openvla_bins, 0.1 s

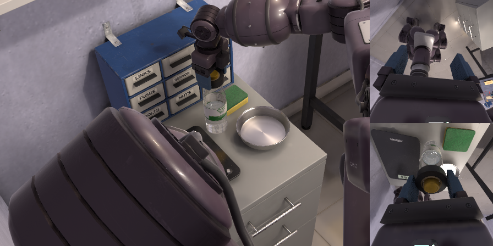R 72 -125 1374, 10 66 74, 59 -64 49, 61. L 19 207 761, 10 66 75, 20 -75 63, 94. Camera 1759, -10 -66 -75

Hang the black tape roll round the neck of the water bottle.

128 129 130 128 128 128 135 128 128 128 128 128 128 255
